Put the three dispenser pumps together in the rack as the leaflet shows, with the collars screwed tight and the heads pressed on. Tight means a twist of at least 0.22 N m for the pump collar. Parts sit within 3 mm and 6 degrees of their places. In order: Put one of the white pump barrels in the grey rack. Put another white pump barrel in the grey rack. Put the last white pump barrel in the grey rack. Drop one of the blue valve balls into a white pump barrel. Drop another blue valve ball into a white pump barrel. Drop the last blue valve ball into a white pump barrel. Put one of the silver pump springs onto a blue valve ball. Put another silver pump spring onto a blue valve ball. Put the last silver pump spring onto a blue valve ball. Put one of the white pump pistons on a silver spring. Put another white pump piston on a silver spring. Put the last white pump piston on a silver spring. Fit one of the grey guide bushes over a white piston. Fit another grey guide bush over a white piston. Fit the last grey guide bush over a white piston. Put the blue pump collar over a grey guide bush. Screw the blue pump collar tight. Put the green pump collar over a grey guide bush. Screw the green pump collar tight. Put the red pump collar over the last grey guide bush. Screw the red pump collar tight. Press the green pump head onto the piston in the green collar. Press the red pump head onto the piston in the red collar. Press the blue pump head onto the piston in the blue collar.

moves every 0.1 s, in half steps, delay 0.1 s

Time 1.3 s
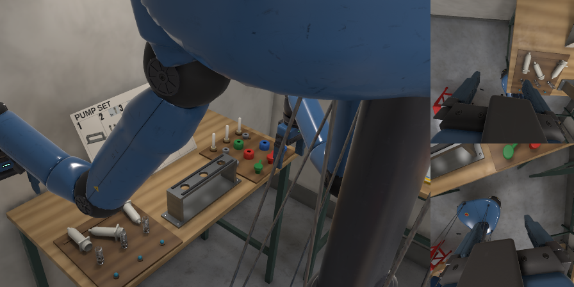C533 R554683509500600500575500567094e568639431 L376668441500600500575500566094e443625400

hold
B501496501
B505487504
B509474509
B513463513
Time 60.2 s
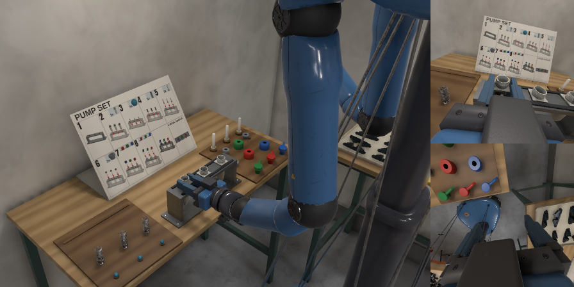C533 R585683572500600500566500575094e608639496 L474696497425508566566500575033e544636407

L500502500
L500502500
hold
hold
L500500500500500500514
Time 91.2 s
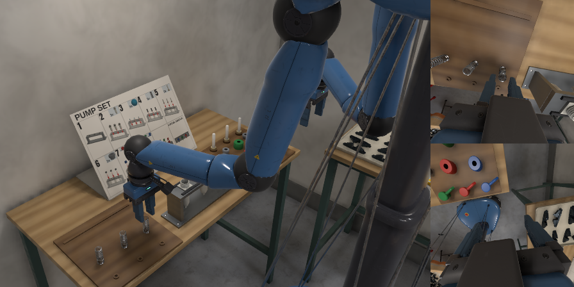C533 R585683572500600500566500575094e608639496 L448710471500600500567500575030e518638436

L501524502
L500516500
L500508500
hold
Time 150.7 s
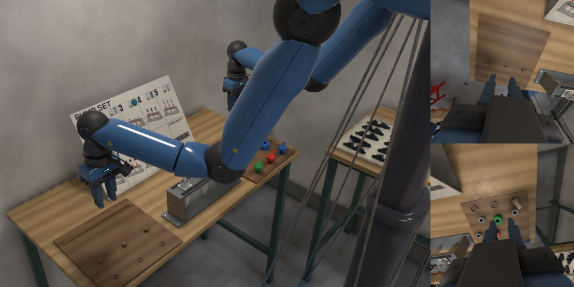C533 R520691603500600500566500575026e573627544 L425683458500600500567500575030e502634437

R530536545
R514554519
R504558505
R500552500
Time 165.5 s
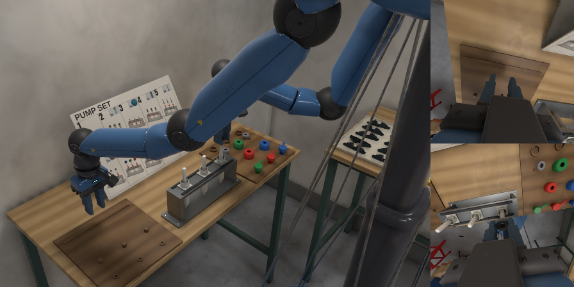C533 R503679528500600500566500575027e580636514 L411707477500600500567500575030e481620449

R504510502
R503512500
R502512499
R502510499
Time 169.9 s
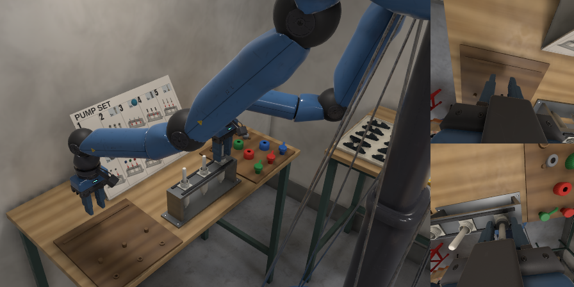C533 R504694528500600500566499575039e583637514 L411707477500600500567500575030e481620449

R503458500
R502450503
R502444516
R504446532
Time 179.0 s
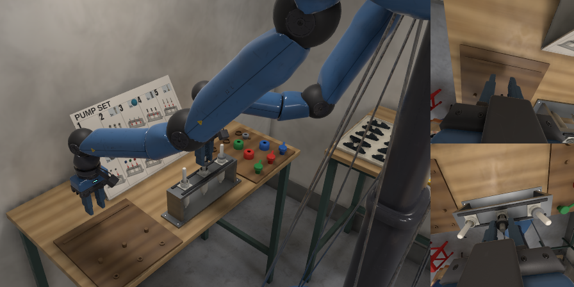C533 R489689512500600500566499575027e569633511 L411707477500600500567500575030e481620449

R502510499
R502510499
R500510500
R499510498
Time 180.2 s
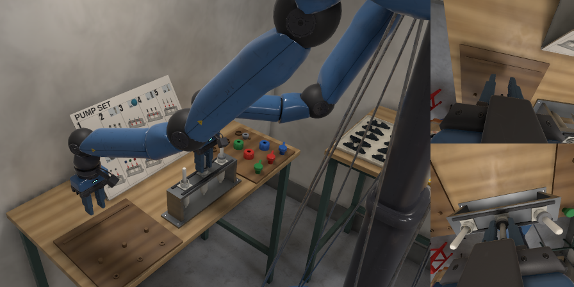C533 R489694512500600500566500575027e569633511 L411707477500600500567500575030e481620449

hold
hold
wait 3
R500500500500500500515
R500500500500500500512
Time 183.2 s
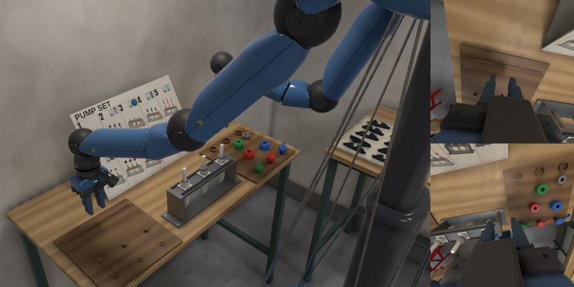C533 R505683556500600500566500575039e577635523 L411707477500600500567500575030e481620449

R540518572
R539520570
R540522568
R541522569
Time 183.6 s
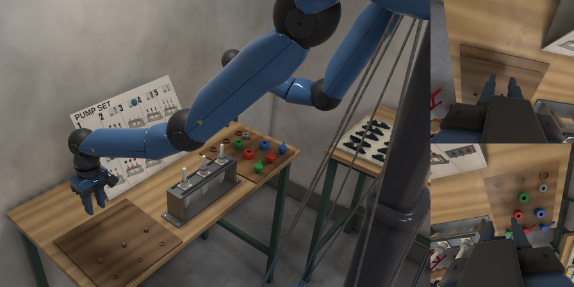C533 R513687571500600500566500575039e580635527 L411707477500600500567500575030e481620449

R542522571
R540520572
R540520572
R541522569
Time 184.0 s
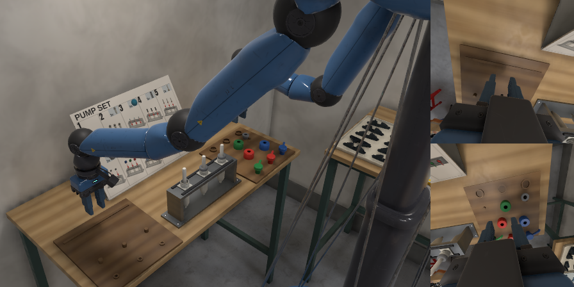C533 R522692587500600500566500575039e581634533 L411707477500600500567500575030e481620449

R538526566
R531540552
R522554536
R510562517
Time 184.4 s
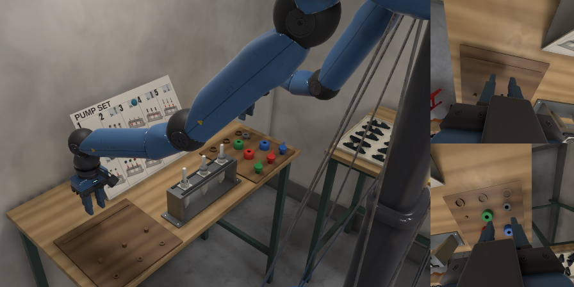C533 R530700600500600500566500575039e580631540 L411707477500600500567500575030e481620449

R502564506
R501560502
R502550499
R500540500
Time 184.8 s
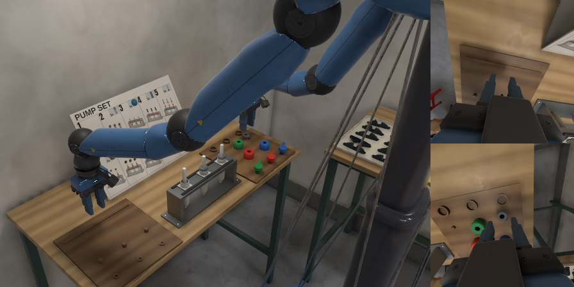C533 R531714602501600500566500575039e578629543 L411707477500600500567500575030e481620449

R500534500
R498524501
R500518500
hold
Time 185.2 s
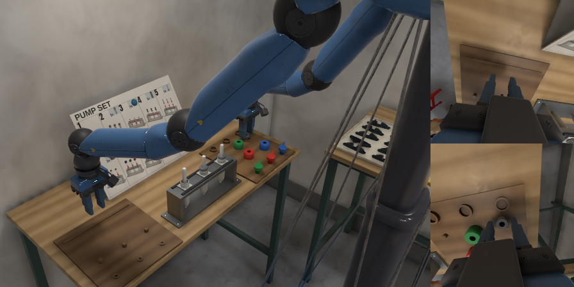C533 R531721602500600500566500575039e576627546 L411707477500600500567500575030e481620449

hold
hold
hold
R500500500500500500484
hold
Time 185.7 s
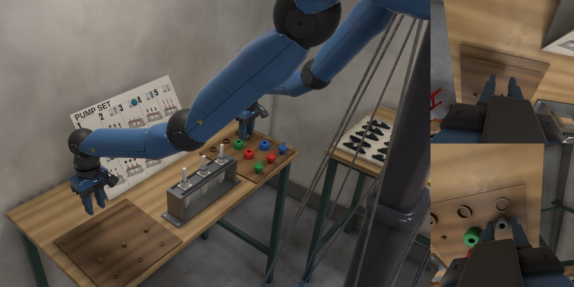C533 R531721602500600500566499575039e576627546 L411707477500600500567500575030e481620449

hold
hold
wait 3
R500500500500500500494
hold
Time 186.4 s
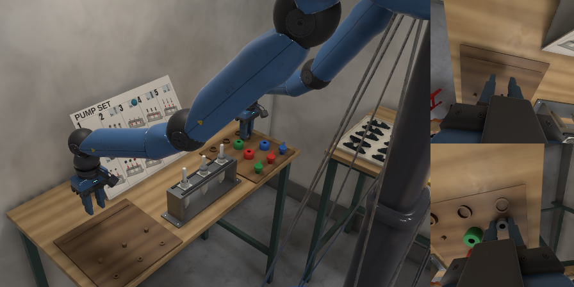C533 R531721602500600500566499575027e575627546 L411707477500600500567500575030e481620449

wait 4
R499500498
hold
R500500500
hold
R500498500
R500486500
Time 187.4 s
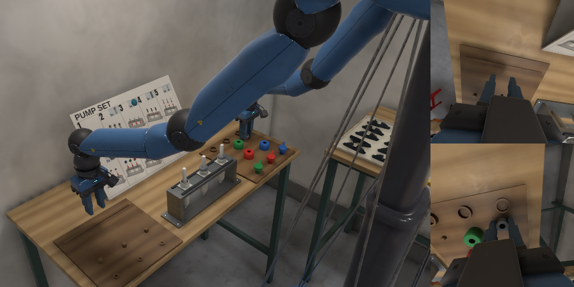C533 R530721602500600500566500575027e575627546 L411707477500600500567500575030e481620449

R500470500
R499454498
R500442497
R500426500
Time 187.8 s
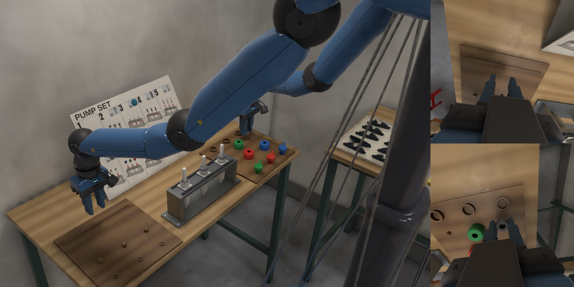C533 R530714602500600501566499575027e578630542 L411707477500600500567500575030e481620449

R503414500
R503408500
R502410499
R496416491
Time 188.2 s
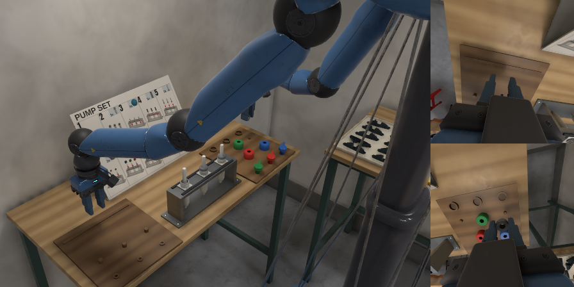C533 R530695602500600501566499575027e581632539 L411707477500600500567500575030e481620449

R489426478
R476452453
R464478430
R459490421
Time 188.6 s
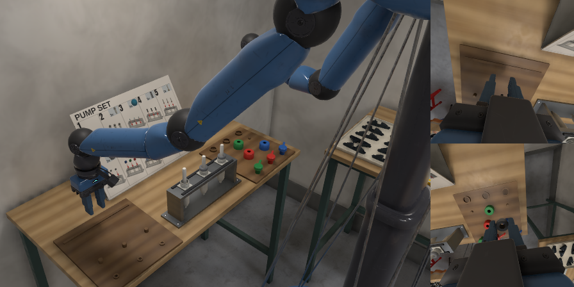C533 R527682594500600501566499575027e580633535 L411707477500600500567500575030e481620449

R458492419
R459494421
R462494421
R459496421
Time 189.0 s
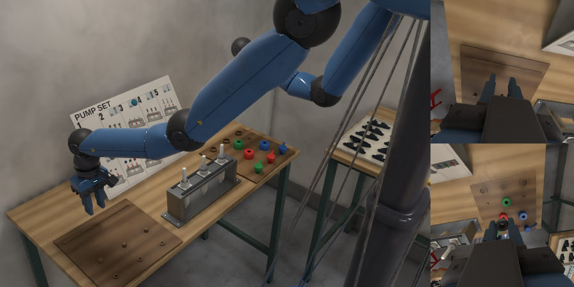C533 R518680577501600501566499575027e580635528 L411707477500600500567500575030e481620449

R459496421
R459494421
R461492420
R458492419
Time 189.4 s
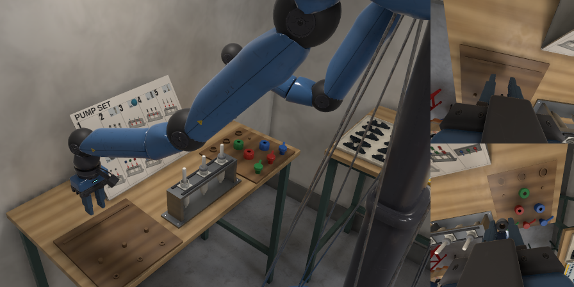C533 R509679559501600501566499575027e578635522 L411707477500600500567500575030e481620449

R457494420
R457494420
R454494420
R452496424
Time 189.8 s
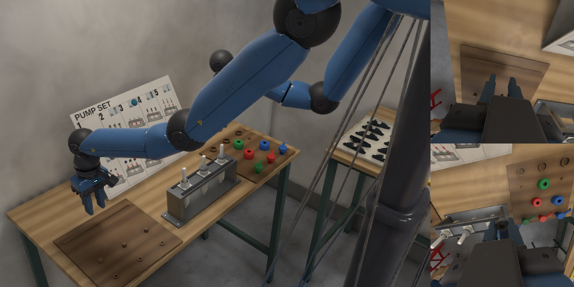C533 R499678541501600501566499575027e574634518 L411707477500600500567500575030e481620449

R450498428
R448498429
R448498429
R446498430
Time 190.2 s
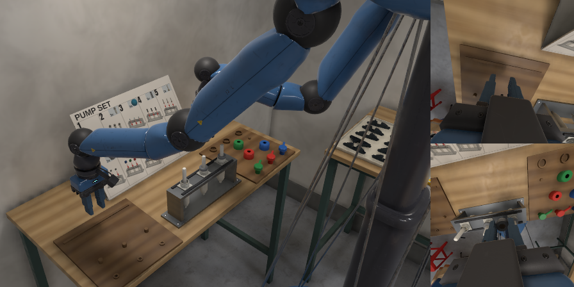C533 R488677525501600501566499575027e565631514 L411707477500600500567500575030e481620449

R446498430
R453496433
R463496436
R476498441
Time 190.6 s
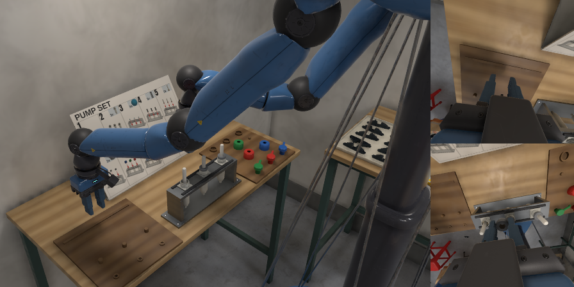C533 R477677510501600501566499575027e556626509 L411707477500600500567500575030e481620449

R493498446
R501500454
R503502463
R501508474
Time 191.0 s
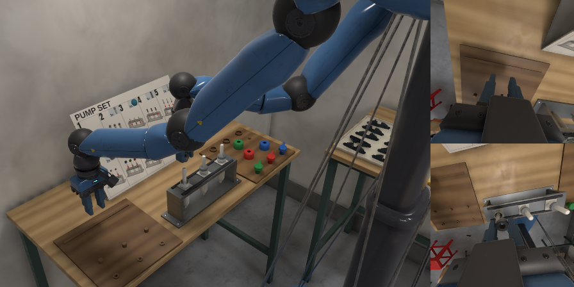C533 R475677499501600501566499575027e555625505 L411707477500600500567500575030e481620449

R499510486
R499506496
hold
R502500499
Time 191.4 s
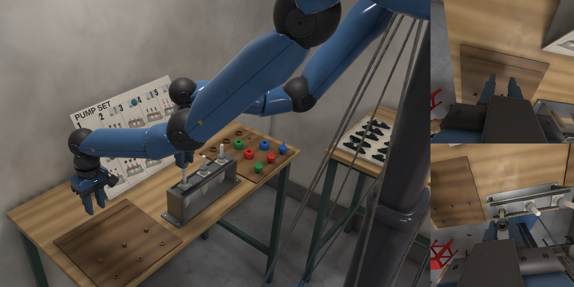C533 R475678496500600500566499575027e555625505 L411707477500600500567500575030e481620449

hold
hold
hold
R500500500
R498504501
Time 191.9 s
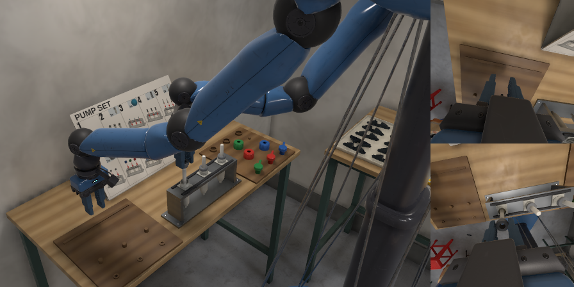C533 R475679496500600500566499575027e555625504 L411707477500600500567500575030e481620449

R498506501
R500508500
R500508500
R500510500
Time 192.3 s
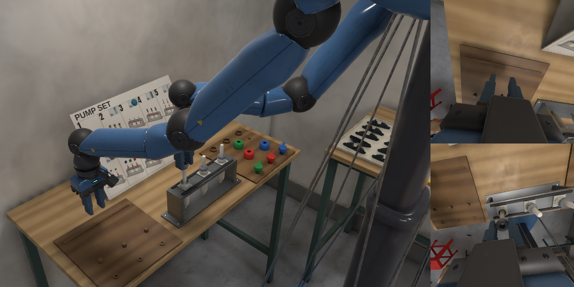C533 R475680496501600500566499575027e554625504 L411707477500600500567500575030e481620449

R500510500
R500510500
R500510500
R500510500
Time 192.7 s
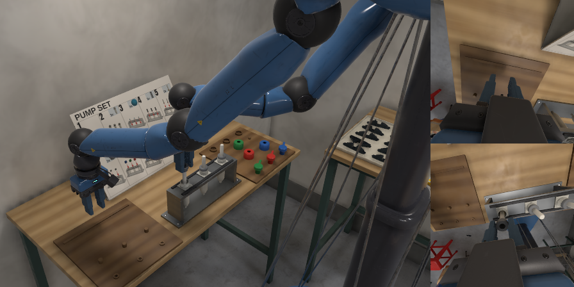C533 R475683496501600500566499575027e554625505 L411707477500600500567500575030e481620449

R502510499
R502510499
R502510499
R502510499
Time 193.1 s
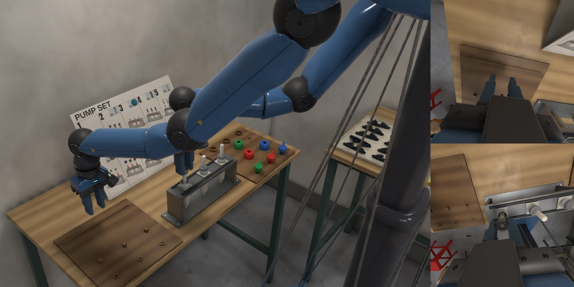C533 R475685496501600500566499575027e555625504 L411707477500600500567500575030e481620449

R503510500
R501512502
R501512502
R500510500
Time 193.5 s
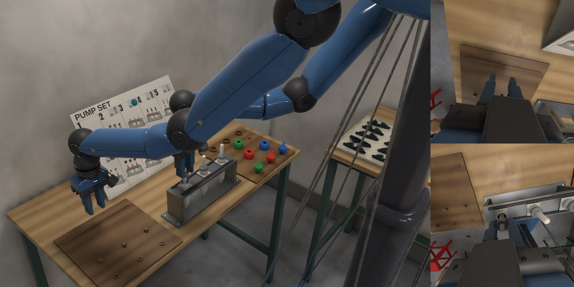C533 R475688496501600500566499575027e555625505 L411707477500600500567500575030e481620449

R500510500
R500510500
R500510500
R500510500
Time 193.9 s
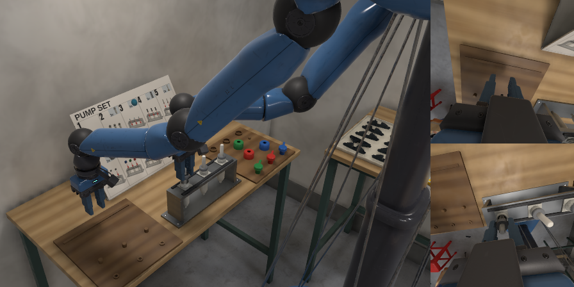C533 R475690496501600500566499575027e554625505 L411707477500600500567500575030e481620449

R500510500
R502510499
R500510500
R500510500
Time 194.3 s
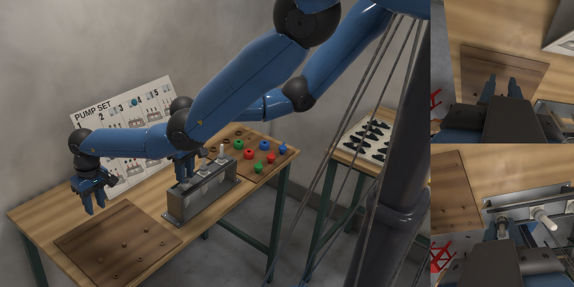C533 R475693496501600500566499575027e554625504 L411707477500600500567500575030e481620449

R500510500
R499510498
R499510498
R502508499
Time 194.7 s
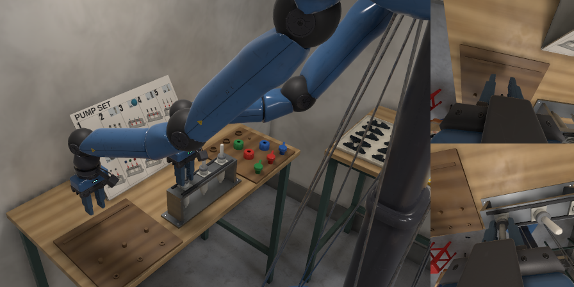C533 R475695496501600500566499575027e553624504 L411707477500600500567500575030e481620449

R500500500
hold
hold
hold
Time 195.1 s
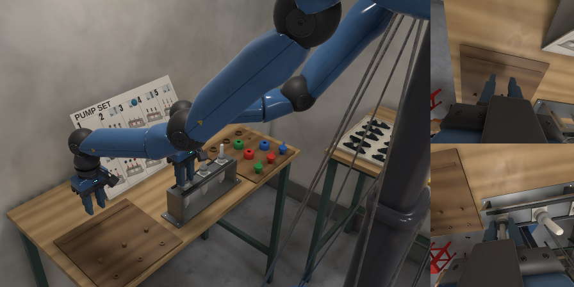C533 R475695496501600500566499575027e554624504 L411707477500600500567500575030e481620449

hold
hold
R500500500500500500519
hold
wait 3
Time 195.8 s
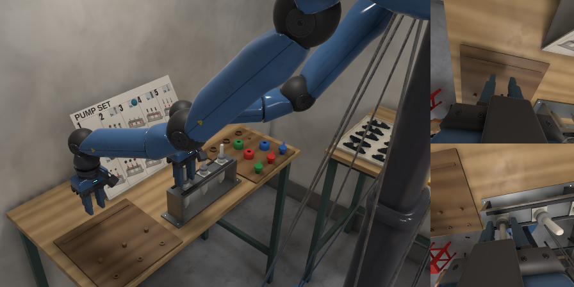C533 R475695496501600500566499575046e553624504 L411707477500600500567500575030e481620449

hold
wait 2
R502486499
R502470499
R500456500
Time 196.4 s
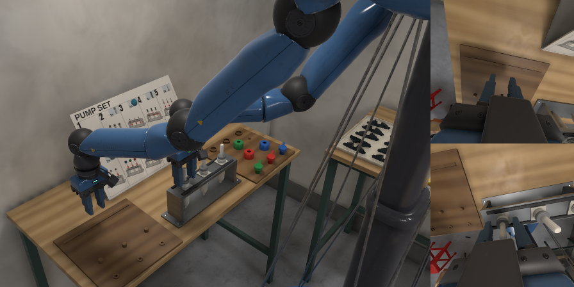C533 R475692495501600500566499575046e554625504 L411707477500600500567500575030e481620449

R501444504
R507440520
R516446538500500500508
R524468559
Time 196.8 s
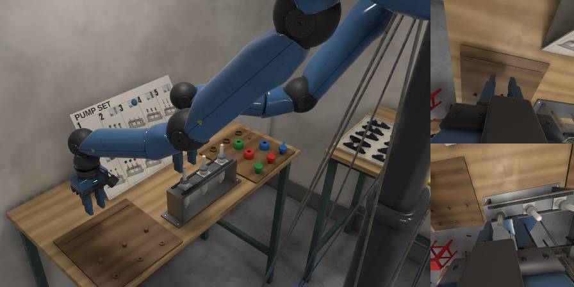C533 R477680500500600500566500575046e556626506 L411707477500600500567500575030e481620449

R528492576
R533502582
R533500582
R532500581
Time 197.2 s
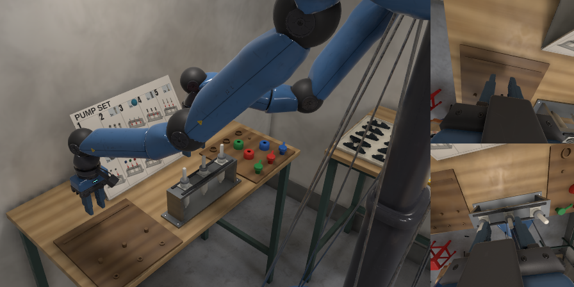C533 R483678517500600500566500575054e563630513 L411707477500600500567500575030e481620449

R533500582
R536502580
R539506578
R545510576
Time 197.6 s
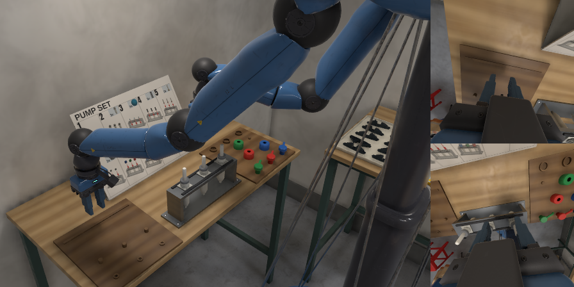C533 R491679535500600500566500575054e568632518 L411707477500600500567500575030e481620449

R551510574
R552510571
R550512568
R553516563
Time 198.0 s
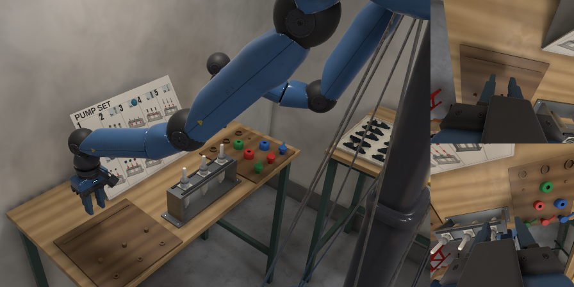C533 R502682551500600500566500575054e576634522 L411707477500600500567500575030e481620449

R560522558
R563526553
R568528549
R570530548
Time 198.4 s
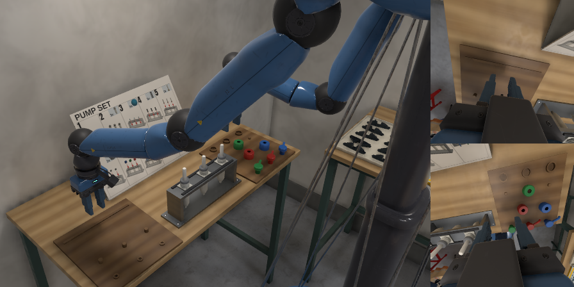C533 R516687563500600500566500575054e584637522 L411707477500600500567500575030e481620449

R570530548
R570530548
R569530546
R570528545
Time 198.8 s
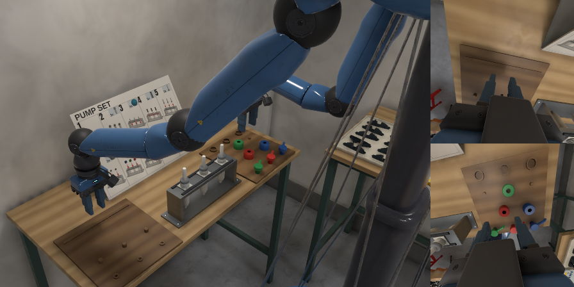C533 R531694574500600500566500575054e591638521 L411707477500600500567500575030e481620449

R570528545
R567532545
R563538538
R539550523
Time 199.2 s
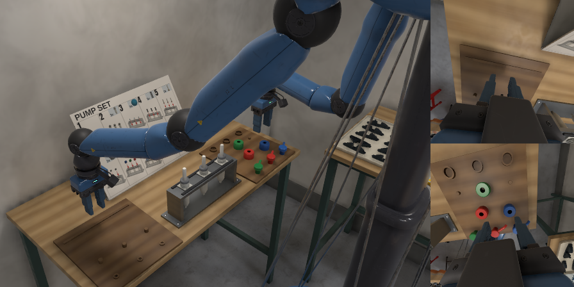C533 R546701583500600500566500575054e596639521 L411707477500600500567500575030e481620449

R514562509
R501562502
R498552501
R498544501
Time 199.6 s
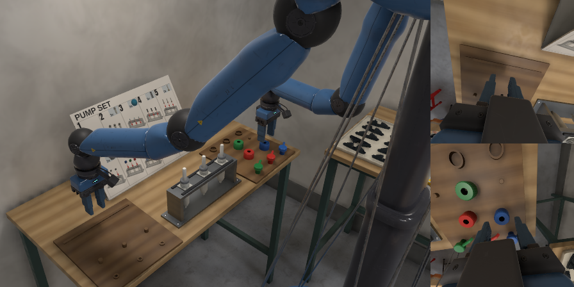C533 R548714585500600500566500575054e595638523 L411707477500600500567500575030e481620449

R500536500
R502526499
R502518499
hold
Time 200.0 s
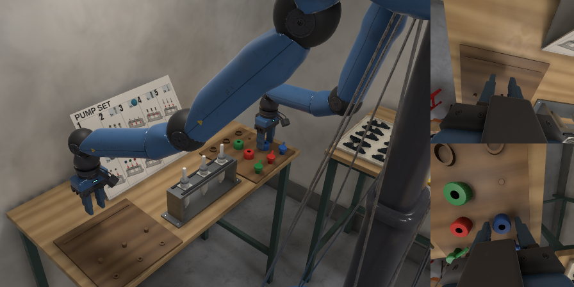C533 R548721585500600500566500575054e594638524 L411707477500600500567500575030e481620449

R500502500
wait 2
R497500500500500500481
hold
R499498498
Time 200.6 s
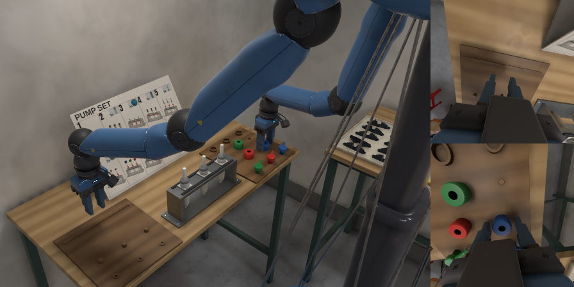C533 R547721585500600500566500575054e594638524 L411707477500600500567500575030e481620449

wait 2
R500500500
hold
R500500500500500500495
hold
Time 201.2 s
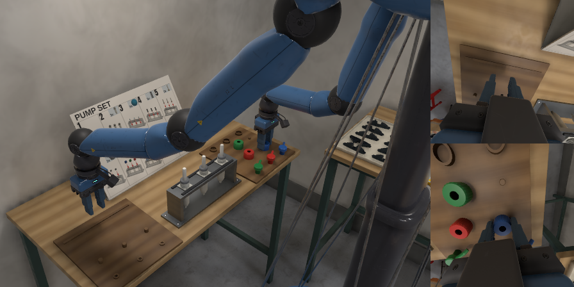C533 R547721585500600500566500575038e594638524 L411707477500600500567500575030e481620449

hold
R500486500
R500472497
R500456497
R499440498
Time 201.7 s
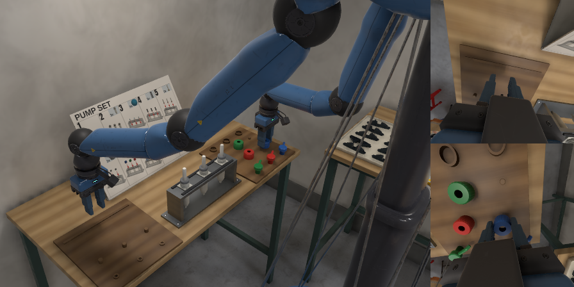C533 R547716584500600500566499575038e595638522 L411707477500600500567500575030e481620449

R500426500
R499418498
R494418495
R484424485
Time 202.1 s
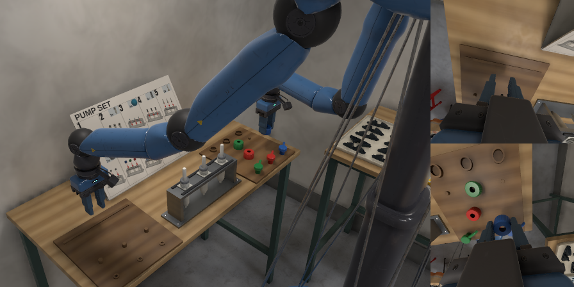C533 R547698584500600501566499575038e596639520 L411707477500600500567500575030e481620449

R461446467
R442470451
R434480444
R436480443
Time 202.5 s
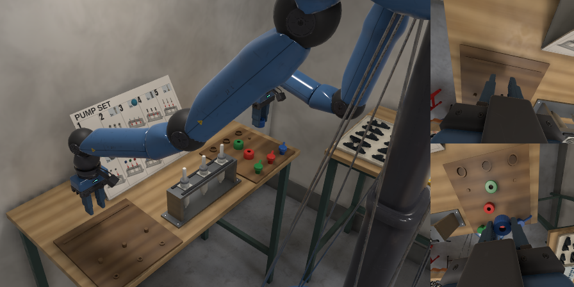C533 R536690574501600501566499575038e594639520 L411707477500600500567500575030e481620449

R436478443
R436478443
R435480441
R435480441
